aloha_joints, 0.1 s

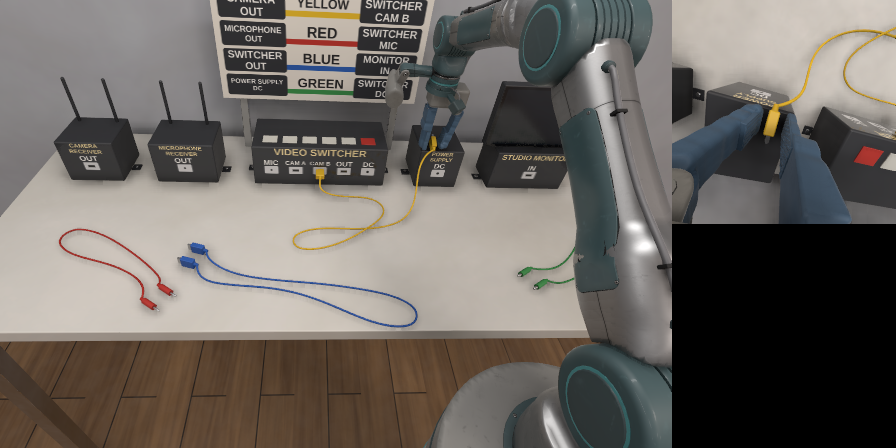R joints -24 48 65 3 66 3, 660 292 124, -1 4 -100, -34 94 4, 28. Torso joints 123. Base. Camera -233 268 637, 71 19 -68, 30 -95 5
[-0.420, 0.846, 1.136, 0.044, 1.150, 0.056, 0.31, 0.123, 0.000, 0.000, 0.000]

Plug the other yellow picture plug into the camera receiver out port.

[-0.430, 0.852, 1.126, 0.039, 1.158, 0.068, 0.35, 0.123, 0.000, 0.000, 0.000]
